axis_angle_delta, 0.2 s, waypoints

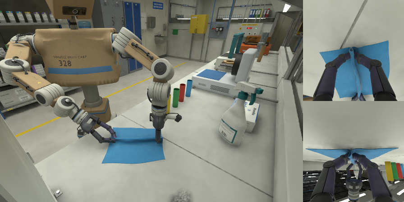R 453 209 17, 16 74 -65, -98 22 0, 0, tips 0 -12 147, 0 4 147. L 484 405 16, -1 -1 -100, 98 -22 0, 0, tips 0 5 146, 0 -9 146. Camera 920 330 460, -86 9 -49, 11 99 -1

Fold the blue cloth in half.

right position: 0.0 0.0 0.1; rotation: -0.47 0.88 0.08 0.7; gripper: 4.2; thumb: 0.0 -1.7 -0.1; index: 0.0 2.4 -0.1
left position: -0.1 0.0 -0.3; rotation: 0.05 -0.19 0.98 0.5; gripper: 0.0; thumb: 0.0 -3.2 -2.3; index: 0.0 4.5 -3.4
